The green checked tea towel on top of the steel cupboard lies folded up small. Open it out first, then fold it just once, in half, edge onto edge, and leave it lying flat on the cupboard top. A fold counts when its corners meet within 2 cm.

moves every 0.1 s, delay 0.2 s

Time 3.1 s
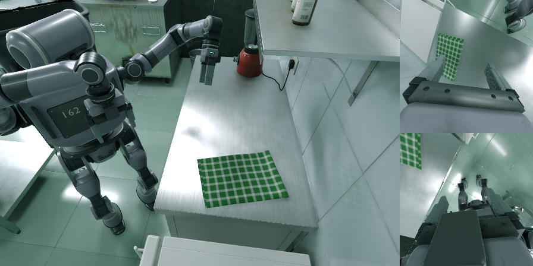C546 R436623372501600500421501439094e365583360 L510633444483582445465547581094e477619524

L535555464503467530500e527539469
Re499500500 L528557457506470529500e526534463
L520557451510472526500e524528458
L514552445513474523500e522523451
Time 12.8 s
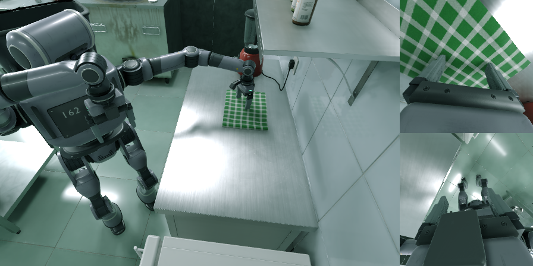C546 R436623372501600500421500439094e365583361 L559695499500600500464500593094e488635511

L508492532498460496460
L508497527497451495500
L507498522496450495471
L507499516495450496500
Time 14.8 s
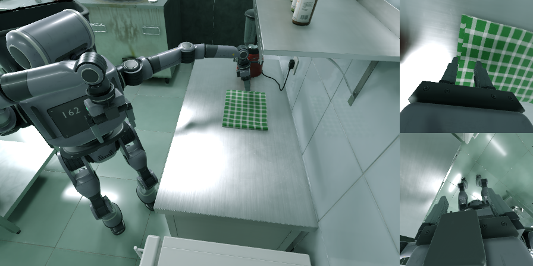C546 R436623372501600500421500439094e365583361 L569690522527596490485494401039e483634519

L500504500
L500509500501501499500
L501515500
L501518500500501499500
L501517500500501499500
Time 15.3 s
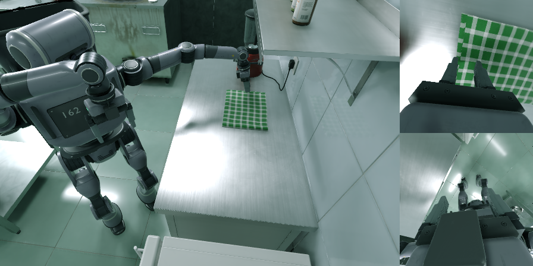C546 R436623372501600500421500439094e365583361 L569693522528596491485495401039e483634519

L500512500
L499506500
hold
hold
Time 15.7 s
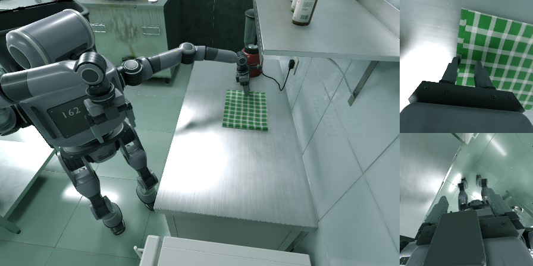C546 R436623372501600500421501439094e365583361 L570698522529595491484496401039e483634519

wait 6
L500502500500500500490
L500502500500500500490
L500503500500500501490
L500503500500500501490
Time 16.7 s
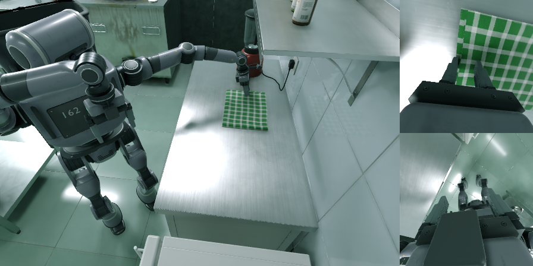C546 R436623372501600500421501439094e365583361 L570698522529595491484496401030e483634519

L500502500500500501490
L500502500500500500490
hold
L500503500500500500490
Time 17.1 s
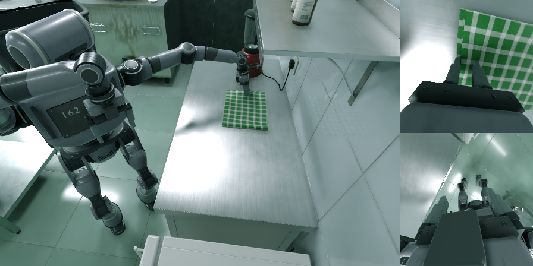C546 R436623372501600500421500439094e365583361 L570698522529595491484496401020e483634519

L500503500500501501490
L500503500500501501490
L500502500
L500503501501500500494
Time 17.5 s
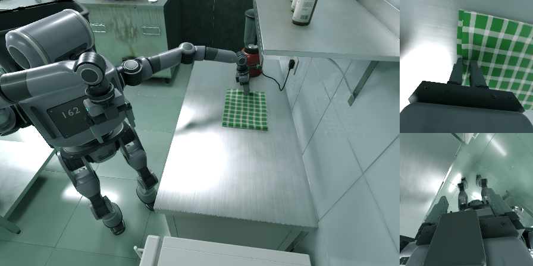C546 R436623372501600500421501439094e365583361 L570698522529595490483495402013e483634518

L500503501501500500494
L500502501500500500494
hold
hold
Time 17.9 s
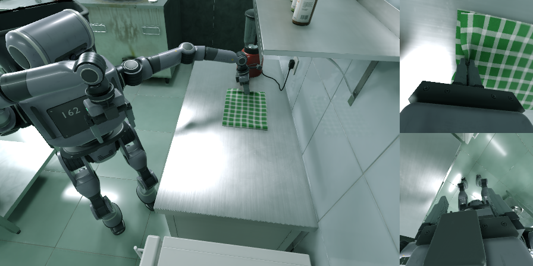C546 R436623372501600500421501439094e365583361 L570698522529595491483495402006e483634519

hold
L500503501
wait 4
L500496498
L499490495
L499480490
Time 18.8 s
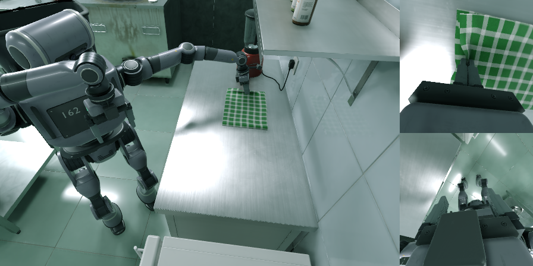C546 R436623372501600500421501439094e365583361 L570698522529595490483495402006e483634519

L499472488
L499474490
L500483493
L500492496
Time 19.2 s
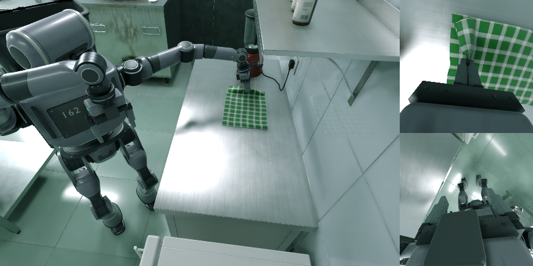C546 R436623372501600500421500439094e365583361 L569689518529595491483495402006e481633521

hold
hold
hold
hold
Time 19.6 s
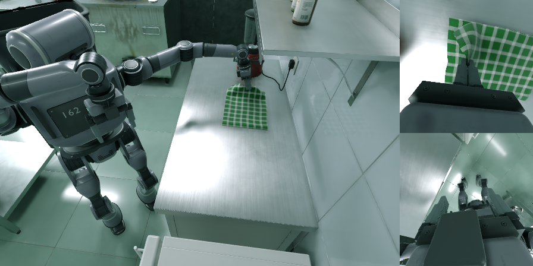C546 R436623372501600500421500439094e365583361 L569686517528595491483495402006e481632521

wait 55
L499495496
L499488491501500499500
L498478483
L496471475500499498500
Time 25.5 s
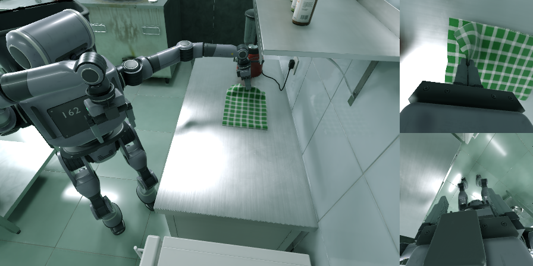C546 R436623372501600500421500439094e365583361 L569685516528595491483495402006e480632522

L495466465500499497500
L493464456500500497500
L492468449500500497500
L492474445
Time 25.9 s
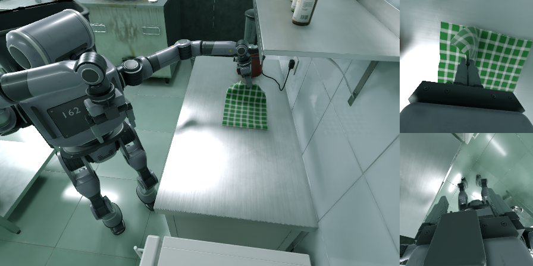C546 R436623372501600500421500439094e365583361 L567672504532594492484497401006e480631523

L492479443500500498500
L492481441499500497500
L491484440499500497500
L491487440500500498500
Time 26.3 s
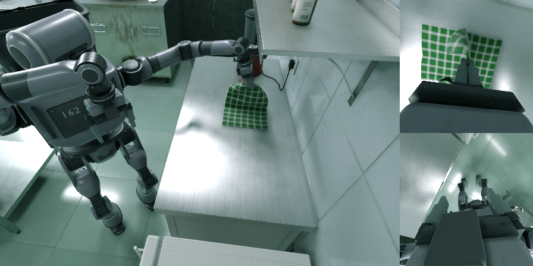C546 R436623372501600500421500439094e365583361 L563662481535593492484497401006e484632517

L491492439500500498500
Re501500500 L491497438500500497500e516501470
L491503440
L491507440500501497500
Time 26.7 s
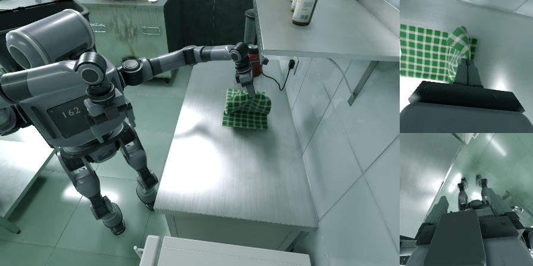C546 R436623372501600500421500439094e365583361 L559657456538592492484498401006e491633506

L491513441
L490516440500500497500
L491518442
L491520442499500497500
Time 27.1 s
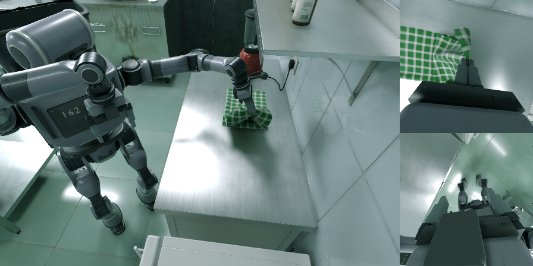C546 R436623372501600500421500439094e365583361 L556661431541591492484499401006e496635490

L491522443
L491524444500501497500
L492526445
L492529447500500497500
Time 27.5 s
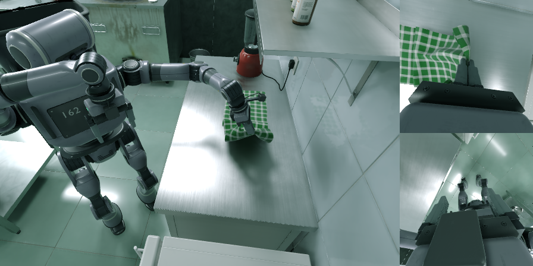C546 R436623372501600500421500439094e365583361 L552668410544590492485499401006e498637477

L492532449
L493534452500500497500
L494531458
L495527465
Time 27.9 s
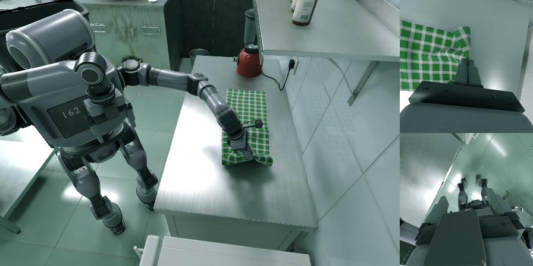C546 R436623372501600500421500439094e365583361 L548682385547588493485500401006e495643453

L497520475499500499500
L498513484
L499506493
L500501498500501499500
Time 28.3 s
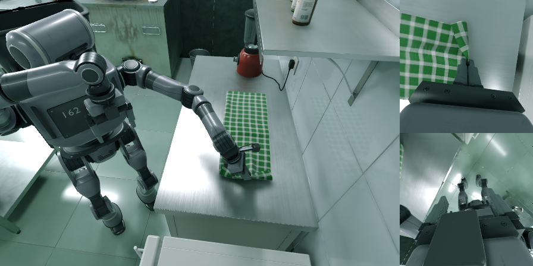C546 R436623372501600500421500439094e365583361 L546693372549587493485500401006e490646441

hold
hold
hold
hold
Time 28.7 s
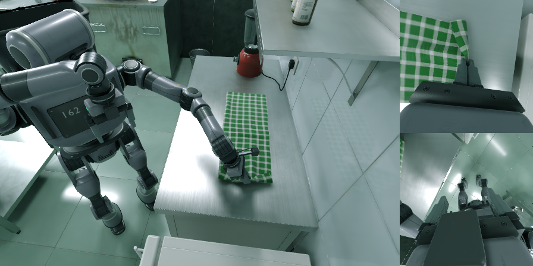C546 R436623372501600500421500439094e365583361 L546694370549587492484500401006e490646441

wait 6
L500500500500500500518
hold
hold
hold
hold
hold
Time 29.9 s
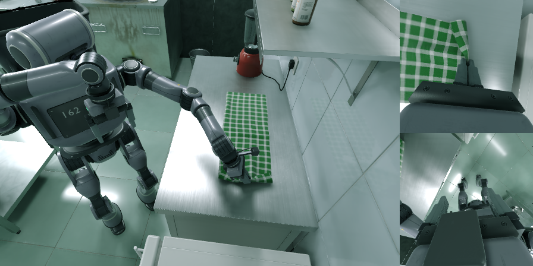C546 R436623372501600500421500439094e365583361 L546694371549587492484500401024e490646441

L499501497500500499500
L499501491499500497500
L498502484498500493500
L497502478498500488500
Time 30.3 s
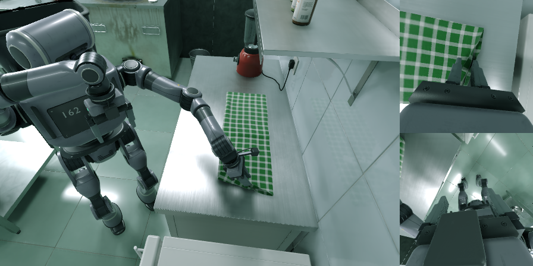C546 R436623372501600500421500439094e365583361 L546694369551586492484500401024e489646440

L497497476498501486500
L498487478498503488500
L508479485498507492525
L522479494499515496500
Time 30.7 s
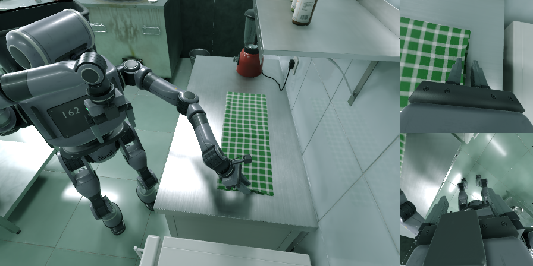C546 R436623372501600500421500439094e365583361 L545692360565576489483500402024e486647434

L534485502500520497500
L541492507499520496500
L537497507499517495500
L528500506499512496500
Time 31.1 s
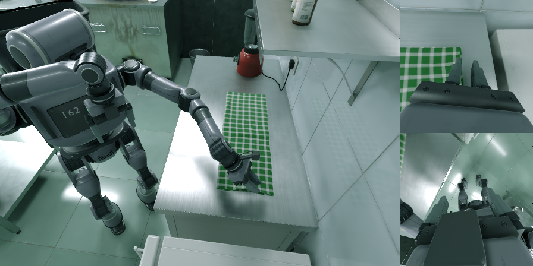C546 R436623372501600500421500439094e365583360 L557686359564571472459501409050e489645439

L516500504500507497500
L507500502
hold
hold
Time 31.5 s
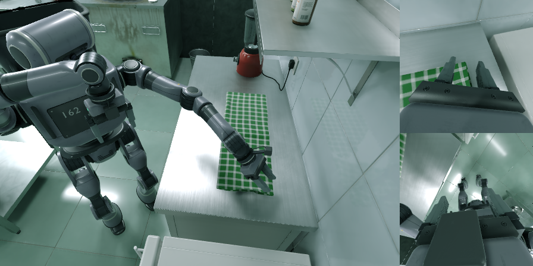C546 R436623372501600500421500439094e365583361 L566686361563568464449502414049e490645441

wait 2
L499503500
L499508500
L498516501500500501500
L497523501501500502500
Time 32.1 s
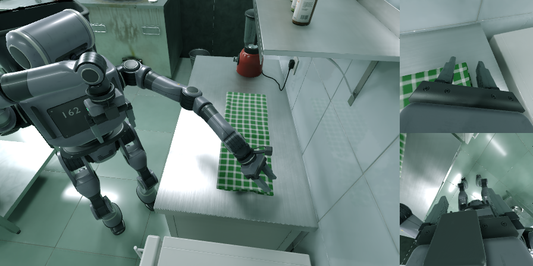C546 R436623372501600500421500439094e365583361 L565686361564568464449502414049e490646441

L497524501501500502500
L498517501501500502500
L499507501
L499502501
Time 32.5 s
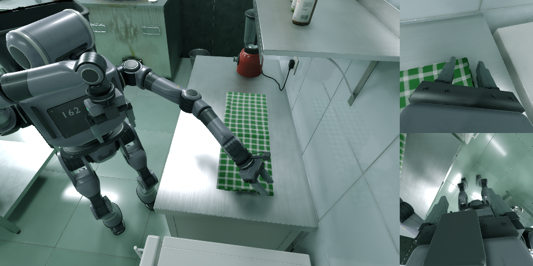C546 R436623372501600500421500439094e365583361 L564695362562570465449502414049e488649439

L499502500
L500503500
L500503500
L500503500
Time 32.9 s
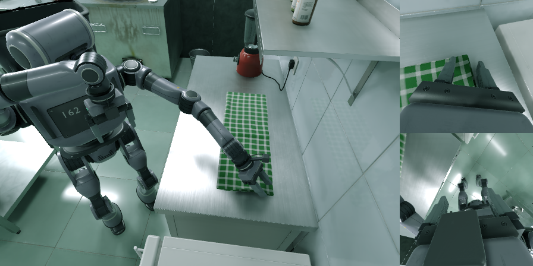C546 R436623372501600500421500439094e365583361 L564697362561571465449502414049e488649439

L500503500
L500503500
L500503500
hold
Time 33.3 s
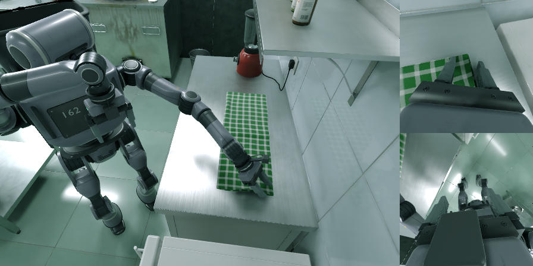C546 R436623372501600500421500439094e365583361 L564698362561571465449502414049e488650439

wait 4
L500503500
hold
L500504500
hold
hold
hold
L500504500499501501500
